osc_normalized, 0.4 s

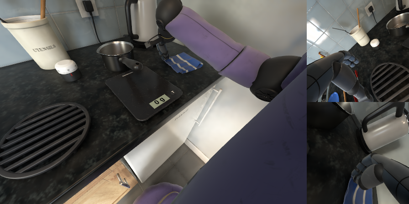R 532 -397 22, -11 -33 -94, 92 -40 3, 0, tips 17 38 103, 26 46 105, 7 46 105. L 456 104 183, 0 0 -100, -100 0 0, 83, tips 17 11 104, 26 -92 107, 7 -92 107. Head -40 48. Camera 205 -51 248, 51 -43 -74, -64 -77 0

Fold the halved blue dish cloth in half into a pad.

[-0.003, -0.002, 0.054, 0.000, 0.000, 0.000, 1.00, 0.000, 0.006, -0.004, 0.000, -0.011, -0.002, 0.000, 0.000, 0.000, 0.000, 0.000, 0.000, 0.000, 0.000, 0.000, -1.00, 0.000, 0.000, 0.000, 0.000, 0.000, 0.000, 0.000, 0.000, 0.000, 0.000, 0.000]
